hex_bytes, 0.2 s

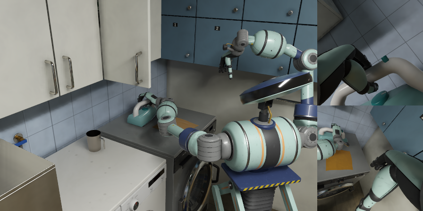R 341 428 1415, 0 100 0, -21 0 98, 96, tips 15 -12 123, 21 106 124, 4 106 125, -13 107 122. L -105 742 1796, -66 62 42, 52 79 -34, 25, tips 15 -24 125, 21 -64 126, 4 -64 125, -13 -65 121. Camera 1716, 0 39 92, 100 0 0

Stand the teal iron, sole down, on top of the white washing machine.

800800800800800800000800800800800800800800800800800800800800800800800800800C8D7FE8358027F6834801800828800803828800
